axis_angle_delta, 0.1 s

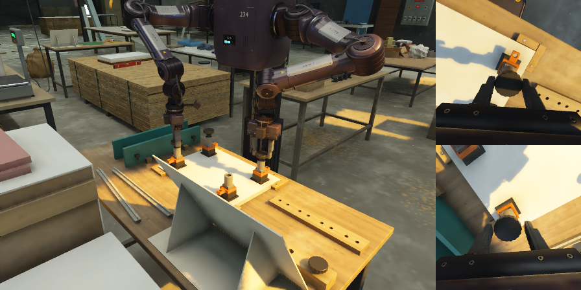R 383 -97 133, 0 0 -100, 55 84 0, 55. L 252 222 131, 0 0 -100, -22 98 0, 47. Base. Camera 1128 744 625, -70 -58 -42, -65 76 1

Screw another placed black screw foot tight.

right position: 0.0 0.0 0.0; rotation: 0.02 -0.02 -1.00 0.1; gripper: 4.5
left position: 0.0 0.0 0.0; rotation: 0.27 0.16 -0.95 0.1; gripper: 4.0
base: 0.0 0.0 0.0
